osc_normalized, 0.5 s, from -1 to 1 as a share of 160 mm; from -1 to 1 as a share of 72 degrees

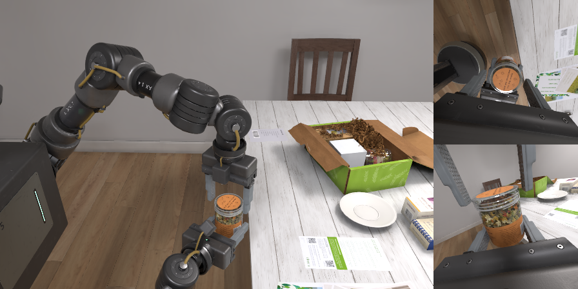R 589 77 86, 49 87 -9, 87 -49 0, 63. L 584 70 158, 0 0 -100, 88 -47 0, 80. Camera 588 -562 665, -4 87 -50, 100 4 -1

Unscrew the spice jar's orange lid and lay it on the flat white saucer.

[0.000, 0.000, 0.000, 0.000, 0.000, 0.000, 0.03, 0.001, -0.001, -0.001, -0.010, -0.042, -0.798, -0.45]
